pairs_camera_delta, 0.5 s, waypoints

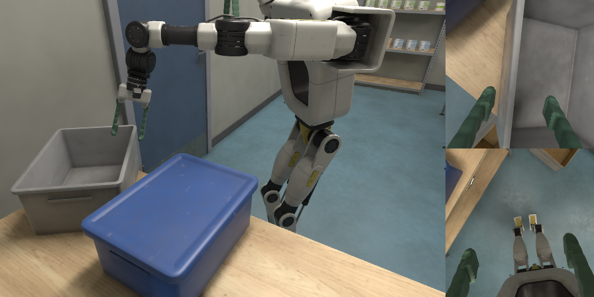R 29 -449 1073, -1 87 50, -24 -48 84, 124. L -325 -51 1009, -25 93 26, -96 -20 -20, 72. Camera 680, 1 -87 -49

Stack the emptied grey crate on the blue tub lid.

R: position x=+0 y=+0 z=+0 | L: position x=+1 y=+126 z=+40 rotation rx=+0.8 ry=-0.6 rz=+1.9
